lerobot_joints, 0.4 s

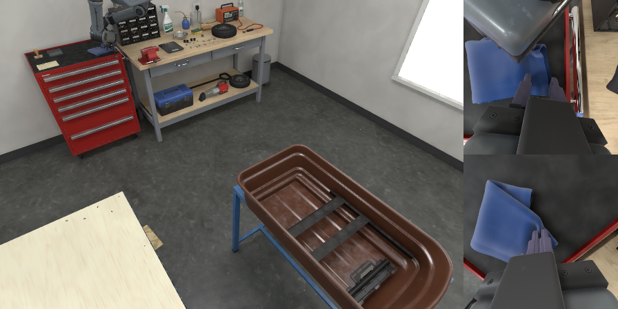R joints 25 -1 -28 54 -24 -58 16, 560 -28 991, 25 16 -95, 56 -83 0, 4. L joints 12 8 -60 73 20 -39 16, 478 -29 985, 65 -20 -74, -44 -89 -15, 36. Torso joints 754. Base. Camera -1779 1496 2049, 40 -62 -68, -84 -55 0
{"right_j1.pos": 25.4, "right_j2.pos": -1.3, "right_j3.pos": -28.5, "right_j4.pos": 54.2, "right_j5.pos": -23.6, "right_j6.pos": -57.6, "right_j7.pos": 16.0, "right_grip.pos": 4, "left_j1.pos": 11.6, "left_j2.pos": 7.8, "left_j3.pos": -60.0, "left_j4.pos": 73.0, "left_j5.pos": 19.8, "left_j6.pos": -39.3, "left_j7.pos": 16.5, "left_grip.pos": 38, "t1.pos": 753.5, "forward.pos": 0.0, "left.pos": 0.0, "turn_left.pos": 0.0}

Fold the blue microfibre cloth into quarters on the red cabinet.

{"right_j1.pos": 26.8, "right_j2.pos": -1.8, "right_j3.pos": -28.2, "right_j4.pos": 52.0, "right_j5.pos": -23.6, "right_j6.pos": -56.9, "right_j7.pos": 15.4, "right_grip.pos": 2, "left_j1.pos": 11.7, "left_j2.pos": 7.6, "left_j3.pos": -60.0, "left_j4.pos": 72.5, "left_j5.pos": 19.9, "left_j6.pos": -39.1, "left_j7.pos": 16.5, "left_grip.pos": 38, "t1.pos": 753.3, "forward.pos": 0.0, "left.pos": 0.1, "turn_left.pos": 0.0}
